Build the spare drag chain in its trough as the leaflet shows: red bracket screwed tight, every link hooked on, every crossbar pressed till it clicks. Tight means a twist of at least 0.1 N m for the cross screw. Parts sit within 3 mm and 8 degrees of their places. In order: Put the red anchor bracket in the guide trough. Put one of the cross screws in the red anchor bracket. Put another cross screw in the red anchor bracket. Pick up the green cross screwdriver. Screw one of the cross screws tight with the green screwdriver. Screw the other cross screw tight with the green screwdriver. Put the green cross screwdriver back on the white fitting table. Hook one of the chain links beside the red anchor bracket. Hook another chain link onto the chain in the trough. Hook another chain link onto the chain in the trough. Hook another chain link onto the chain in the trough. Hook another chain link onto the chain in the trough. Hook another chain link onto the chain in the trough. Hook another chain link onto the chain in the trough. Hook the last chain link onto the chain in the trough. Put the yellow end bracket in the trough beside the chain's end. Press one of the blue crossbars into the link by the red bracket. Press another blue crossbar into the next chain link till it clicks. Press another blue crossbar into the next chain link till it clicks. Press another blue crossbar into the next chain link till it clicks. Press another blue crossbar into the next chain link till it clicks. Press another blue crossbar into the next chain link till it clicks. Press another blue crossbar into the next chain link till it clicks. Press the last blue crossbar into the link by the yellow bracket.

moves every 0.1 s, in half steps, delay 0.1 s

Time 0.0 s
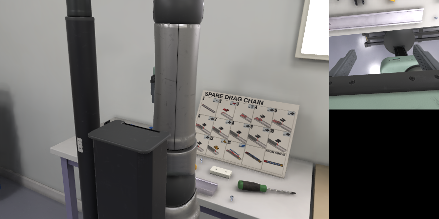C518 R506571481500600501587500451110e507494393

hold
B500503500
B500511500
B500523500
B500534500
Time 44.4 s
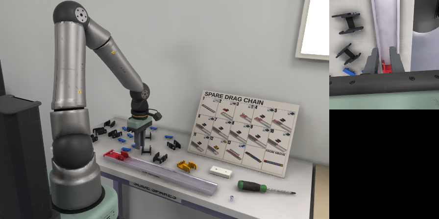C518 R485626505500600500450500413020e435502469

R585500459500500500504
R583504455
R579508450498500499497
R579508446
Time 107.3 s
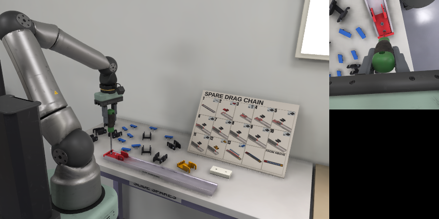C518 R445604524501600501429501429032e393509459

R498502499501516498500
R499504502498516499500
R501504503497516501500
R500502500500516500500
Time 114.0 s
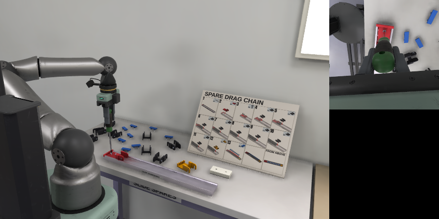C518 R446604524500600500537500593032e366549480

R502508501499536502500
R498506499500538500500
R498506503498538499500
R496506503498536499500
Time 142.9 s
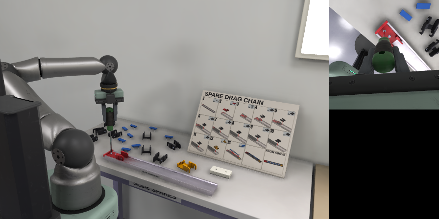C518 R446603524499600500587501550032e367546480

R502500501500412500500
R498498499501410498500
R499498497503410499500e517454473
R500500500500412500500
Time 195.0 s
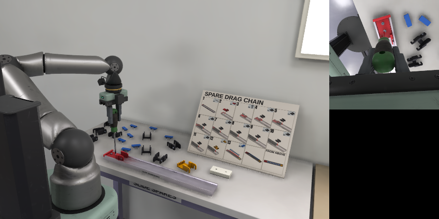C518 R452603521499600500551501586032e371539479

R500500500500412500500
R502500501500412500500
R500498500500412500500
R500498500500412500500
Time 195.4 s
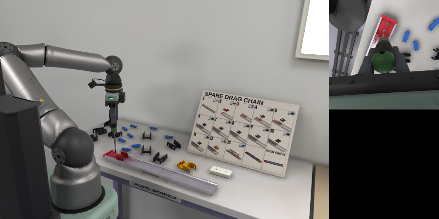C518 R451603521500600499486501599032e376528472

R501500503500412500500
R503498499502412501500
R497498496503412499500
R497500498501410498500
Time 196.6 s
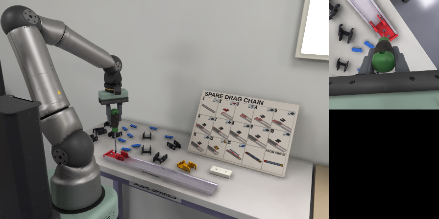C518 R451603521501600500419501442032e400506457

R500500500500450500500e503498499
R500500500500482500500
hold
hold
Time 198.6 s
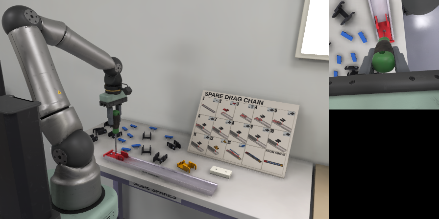C518 R451604521501600501441501419032e400505457

hold
R500506500500514500500
R500506500500536500500
R500506500500552500500
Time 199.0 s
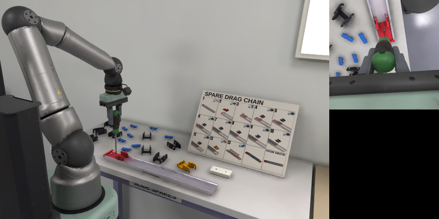C518 R451604521500600501427501431032e398507459

R500506500500556500500
R500506500500558500500
R500506500500558500500
R499506502498558499500
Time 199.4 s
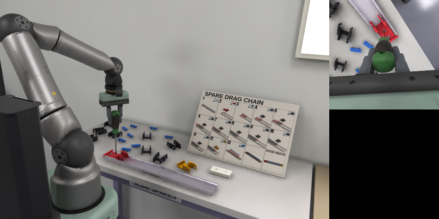C518 R451604521500600500407500463032e391512463

R499506502498558499500
R500506500500556500500
R500506500500556500500
R500506500500558500500
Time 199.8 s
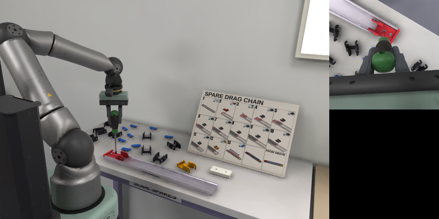C518 R451604521500600500400500505032e384519467

R498506499500558500500
R497506498501558498500
R499506502498558499500
R498506499500558500500
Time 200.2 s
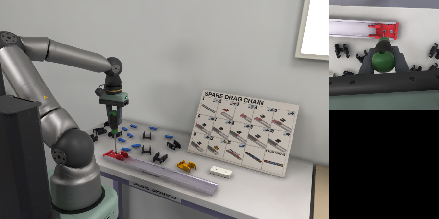C518 R451604521500600499415500552032e378526471

R500506500500558500500
R498506499500556500500
R501506503497556501500
R498506499500558500500
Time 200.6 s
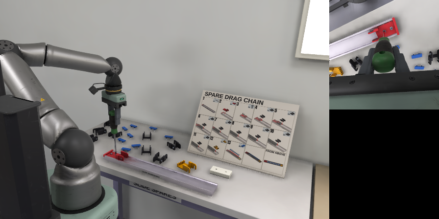C518 R452605521500600499444500583032e374532475

R500506500500558500500
R498506499500558500500
R498506499500558500500
R498506499500558500500
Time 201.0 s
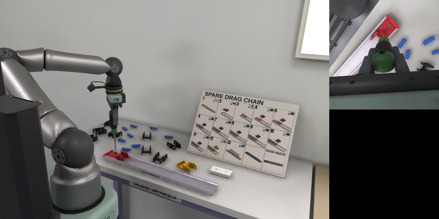C518 R451605521500600500485500599032e371539479

R501506503497558501500
R501506503497556501500
R501506498500556500500
R501506498500558500500
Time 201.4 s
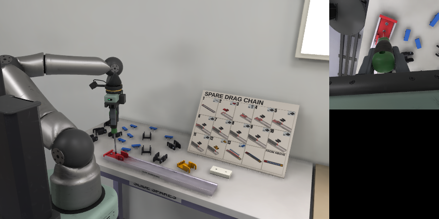C518 R452605521499600500522500598032e370545482

R497506501498558499500
R497508501498558499500
R499506497500558500500
R498506499500558500500
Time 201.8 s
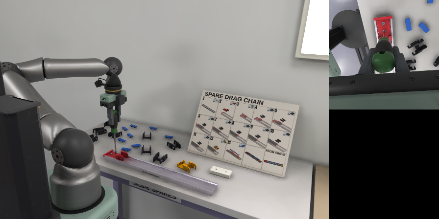C518 R452605521499600500561500579032e368551485

R498506499500558500500
R500506500499556502500
R500506500499556502500
R499508502497558501500
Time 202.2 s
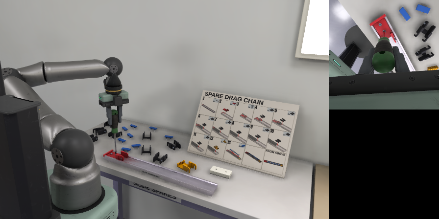C518 R451605520499600501591500541032e367557488

R497506501498558499500
R500506500499558502500
R502506501499558502500
R500506500499558502500
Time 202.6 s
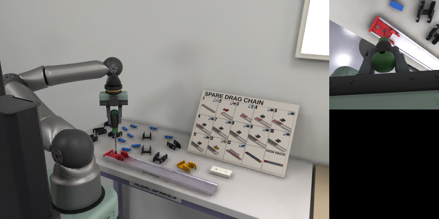C518 R452605520499600501600501504032e368562491

R498508499500558500500
R498506499500558500500
R498506499500556500500
R500506500499556502500
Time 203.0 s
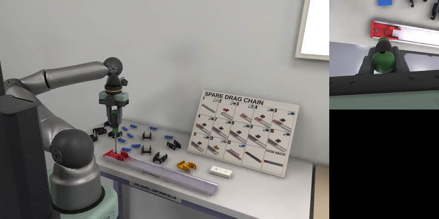C518 R451605520500600501592501462032e368567493

R500508500499558502500
R500502500499544502500
R498496499500516500500
R498496499500498500500
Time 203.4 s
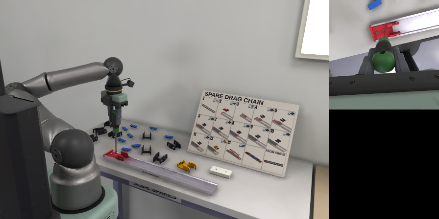C518 R451604520500600501578501437032e368570495

R500498500500492500500
R500498500500492500500
R500496500
R500494500
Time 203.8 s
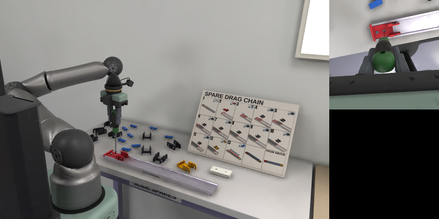C518 R451604520500600501581501441032e368569494

hold
R500496500
hold
hold
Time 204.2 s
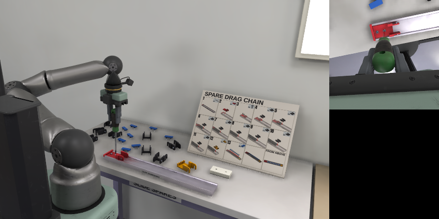C518 R451603520500600501581501441032e368568494

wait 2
Re499492497
hold
Re499488493
R500500500500480500500
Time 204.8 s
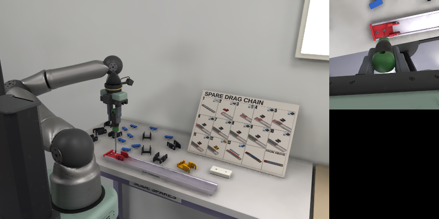C518 R451603520500600501580501441032e368567493

R500498500500444500500
R500498500500418500500
R500500500500412500500
R501500498501412498500e500458479
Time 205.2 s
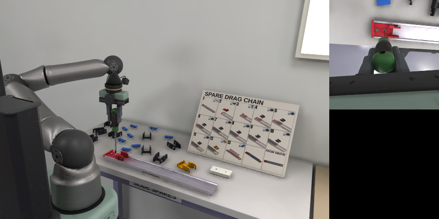C518 R451603520499600501598502482032e368557489

R500498500501412498500
R500498500500412500500
R501500498500410500500
R498500499501412498500e509458473
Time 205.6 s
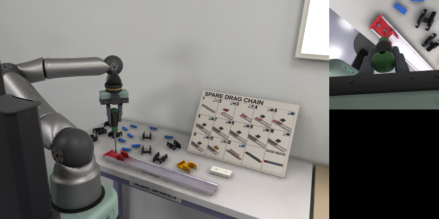C518 R452603520498600500588501548032e369546484

R498498499501412498500
R502498501500412500500
R502498501500412500500
R498500499501410498500
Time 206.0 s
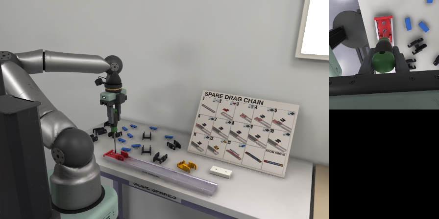C518 R452603520499600500538501593032e373536477

R497500498501410498500
R502500501500412500500
R502500501500412500500e531456474
R500500500500412500500
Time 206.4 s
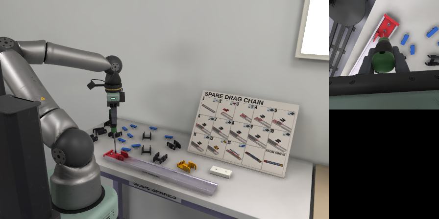C518 R452603521500600499462500593032e379525470

R500500500500412500500
R501498503500412500500
R499498502500412500500
R501500498502412501500
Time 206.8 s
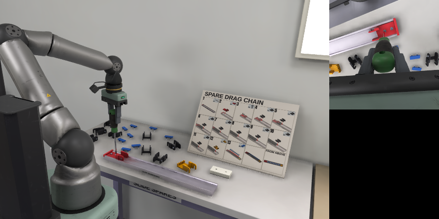C518 R451603521500600499412501548032e388514464

R501500498502412501500
R500498500500412500500
R497500501501412498500e543472476
R499500502500412500500e515490490
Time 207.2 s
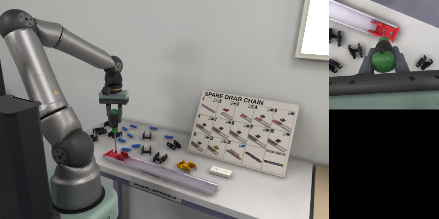C518 R451603521501600500402501482032e400506457

R500498500500412500500e500500500
R500498500500412500500e500500500
R501500498500412500500e503498499
R500500500500432500500e508496498
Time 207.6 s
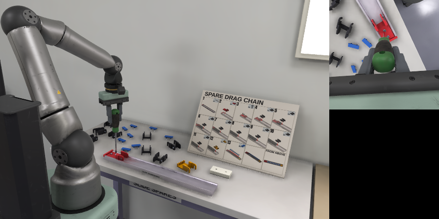C518 R451603521501600501435501424032e400505457

R500500500500468500500
hold
hold
hold
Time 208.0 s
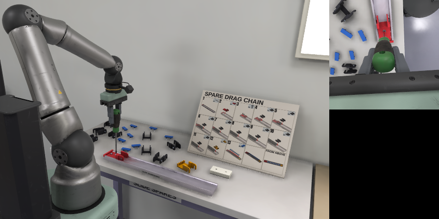C518 R451603521501600501446501416032e401505456

hold
hold
hold
R499498502
hold
hold
R500500500
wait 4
R500500500
R500502500
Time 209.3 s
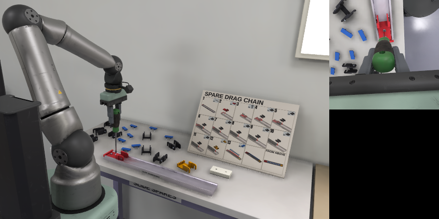C518 R451603521501600501446501416032e401505457

R500504500
R500504500
R500504500
R500504500
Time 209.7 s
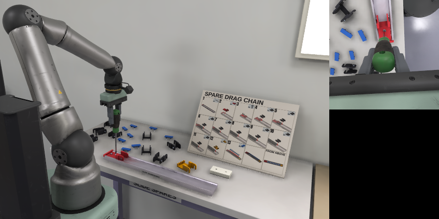C518 R451604521501600501446501416032e401505457

R500504500
R501504498
hold
R502502501
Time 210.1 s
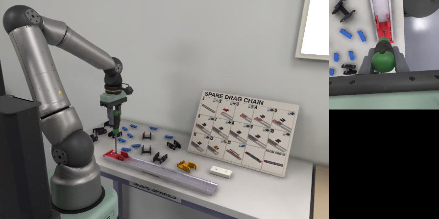C518 R451605521500600501446501416032e401505457

R501502503
hold
R500504500
R500506500
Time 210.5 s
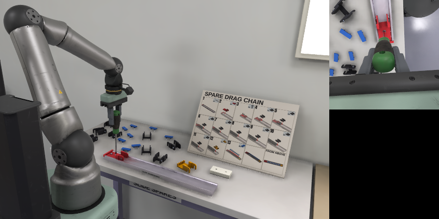C518 R451605521500600500446500416032e401505458

hold
hold
R501506503500512500500
R500506500500536500500
R498506499501552498500
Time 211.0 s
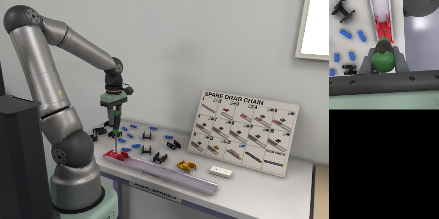C518 R451605521500600500440500420032e399506459

R498506499501556498500
R500506500500556500500
R500506500500558500500
R498506499501558498500
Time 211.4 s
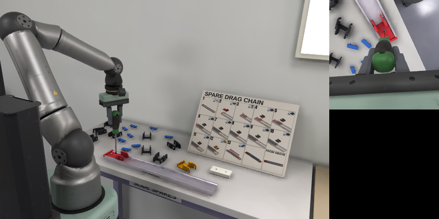C518 R451605521500600500410500457032e391512463

R498506499501558498500
R499506502498558499500
R500506500500556500500
R500506500500556500500
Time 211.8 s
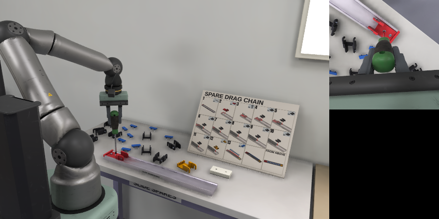C518 R451605521500600500400500499032e384518467

R500506500500558500500
R499506502498558499500
R499506502498558499500
R500506500500558500500
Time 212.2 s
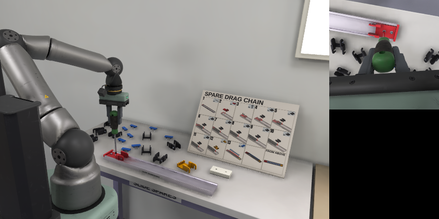C518 R451605521500600499407500536032e379525471

R500506500500556500500
R497506498501556498500
R497506498501558498500
R500506500500558500500
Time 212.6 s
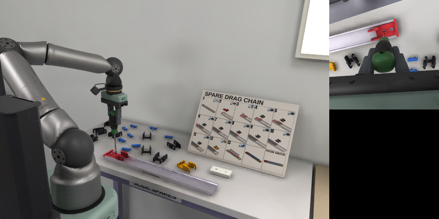C518 R451605521500600500430500572032e374532474

R502506501499558502500
R499508502498558499500
R499506502498556499500
R501506498500556500500
